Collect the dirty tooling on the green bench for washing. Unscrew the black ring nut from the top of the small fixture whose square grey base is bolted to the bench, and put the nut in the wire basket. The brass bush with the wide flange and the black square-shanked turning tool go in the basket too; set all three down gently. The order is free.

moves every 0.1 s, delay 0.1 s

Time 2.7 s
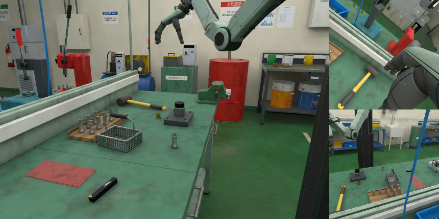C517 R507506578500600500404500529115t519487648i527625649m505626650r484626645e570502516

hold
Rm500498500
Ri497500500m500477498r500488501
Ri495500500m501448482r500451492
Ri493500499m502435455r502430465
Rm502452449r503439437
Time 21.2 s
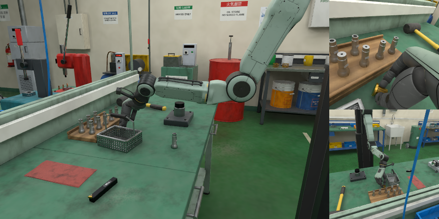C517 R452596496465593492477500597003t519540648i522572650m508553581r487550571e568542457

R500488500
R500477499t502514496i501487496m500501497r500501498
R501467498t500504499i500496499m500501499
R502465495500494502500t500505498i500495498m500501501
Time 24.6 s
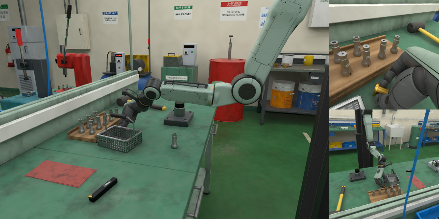C517 R452597496456589488473500596006t519538648i521573650m508552587r487549577e573544457

Rm500500496r500500497
Rm500500496r500500497
R500498500
R500492500m500500496r500501497
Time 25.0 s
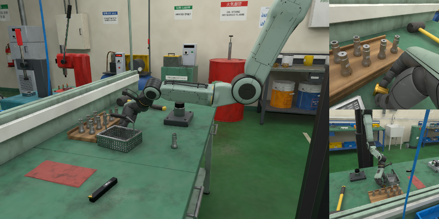C517 R452597496456589488473500596006t519538648i521573650m508552582r487549573e573544457

R501484500
R501473499m500500497r500501497
R501466498501498501500m500501497r500501498
R503469494502492503500
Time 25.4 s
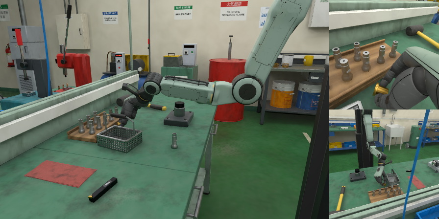C517 R452590496456589488473500596006t519538648i521573650m508552578r487550570e573545456

R506476490503486505500m500501498r500502499
R509484487504480507500
R510489485505477509500
R510492485504477509500
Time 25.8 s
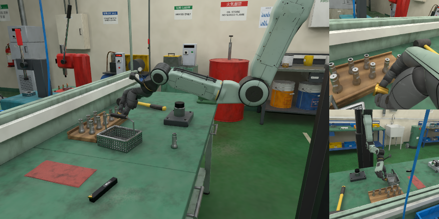C517 R454579491453587483454493589006t519538648i521573650m508554575r487552568e581547456

R509493486503478509500
R508493487502479510500
R508494487501481509500
R507494488500483508500
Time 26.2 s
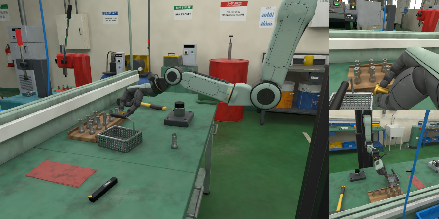C517 R458575484450581471429480568006t519538648i521573650m508554575r487552568e591549455

R506495491500485507500
R504497494500489505500
R502499497
hold
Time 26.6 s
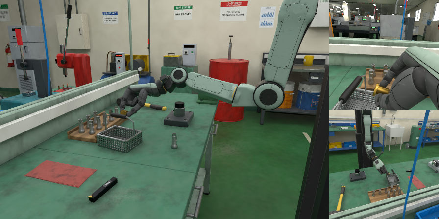C517 R461573479449577461418472550006t519538648i521573650m508554575r487552568e594549455

hold
R496508492
R491516484500500499500
R489520480
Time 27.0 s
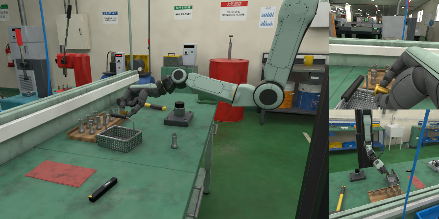C517 R460574478449576460418472550006t519538648i521573650m508554575r487552568e594549455

R488521480t501509498
R488520481
R488518483
R489517484
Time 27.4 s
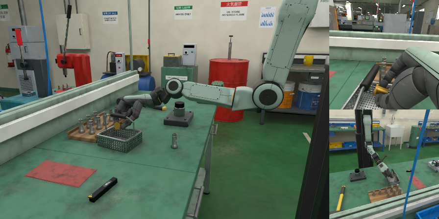C517 R455584469450577460418473550006t519538648i521573650m508554575r487552568e592549454

R492517486
R495515490
R497512493
R498508495i501491498
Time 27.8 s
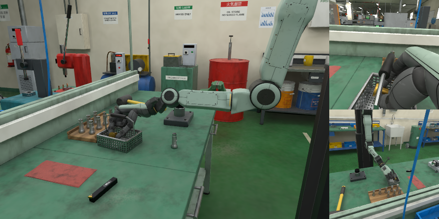C517 R451591463450577460418473550006t519538648i521573650m508554575r487552568e589549454

R498506496
R498507497
R498506497
R499503498
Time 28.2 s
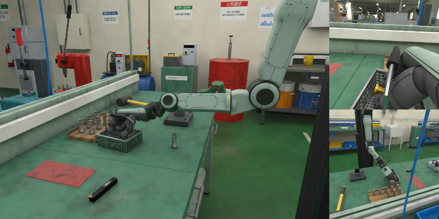C517 R450595461450577460418472550006t519538648i521573650m508554575r487552568e588548454

hold
R501500500501500500500
hold
hold
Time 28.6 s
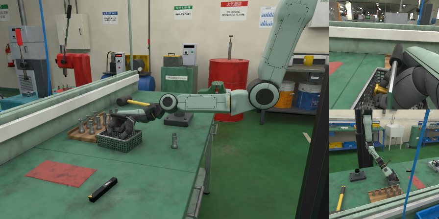C517 R450596460450577461418472550006t519538648i521573650m508554575r487552568e587548454

R500501500t501507499i501493498
Rt500502499i500498499
Rt500499500i500501500
hold
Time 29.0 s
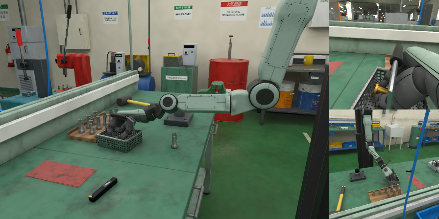C517 R450596460450577461418472550007t519538648i521574650m508554575r487552568e587548454

Rt500498500
R500499501i500501500
R502494503t500495500i500503500
R503488507t500494500i499506499m500499503r500498503
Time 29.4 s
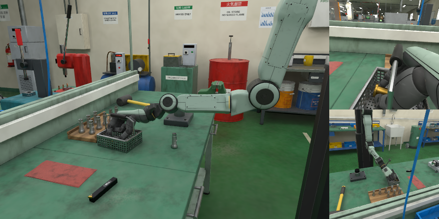C517 R450596461450577461418472550009t519537648i521575650m508554575r487552568e587548454

R504484509t500496501i499504500m500499505r500498504
R506481511499500500500m500499510r500497510
R509480514m500499508
R512480517t500501500m500500503r500499507
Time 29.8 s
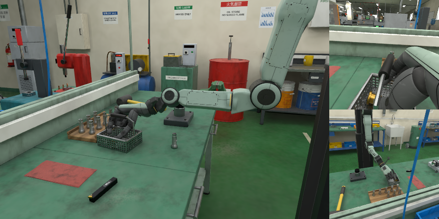C517 R452589464450577461418472550016t519531649i520581650m508552580r487549573e590549454

R513479520m500500503
R513477521m500500503
R513476522m500500503
R511478522m500500503
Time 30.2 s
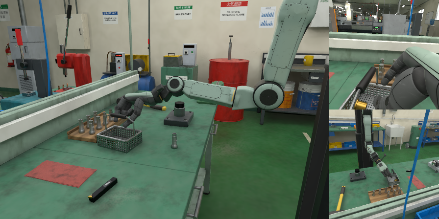C517 R458579473450577460418472550015t519532649i520581651m508552586r487548579e593549454

R506486513m500501502
R502496504
R500500500
hold
